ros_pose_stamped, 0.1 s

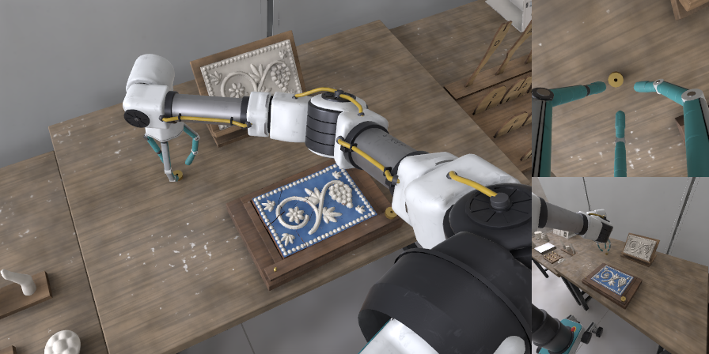R 665 -175 71, -1 0 -100, -95 -31 1, 47, tips 0 -30 200, 25 15 200, -26 15 200. Base. Camera 51 97 997, 40 -37 -84, -68 -73 0
pose: {position: {x: 0.6647, y: -0.1746, z: 0.0707}, orientation: {x: 0.809, y: -0.587, z: -0.007, w: 0.003}}
gripper: {position: 0.0471}
thumb: {thumb_x: 0.0000, thumb_y: -0.0302, thumb_z: 0.1998}
index: {index_x: 0.0255, index_y: 0.0146, index_z: 0.2001}
middle: {middle_x: -0.0262, middle_y: 0.0150, middle_z: 0.1998}
base: {forward: 0.0000, left: 0.0000, turn_left: 0.000}

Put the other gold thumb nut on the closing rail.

pose: {position: {x: 0.6742, y: -0.1742, z: 0.0551}, orientation: {x: 0.812, y: -0.583, z: -0.002, w: -0.001}}
gripper: {position: 0.0472}
index: {index_x: 0.0256, index_y: 0.0146, index_z: 0.2001}
middle: {middle_x: -0.0263, middle_y: 0.0150, middle_z: 0.1998}
base: {forward: 0.0001, left: 0.0000, turn_left: 0.000}
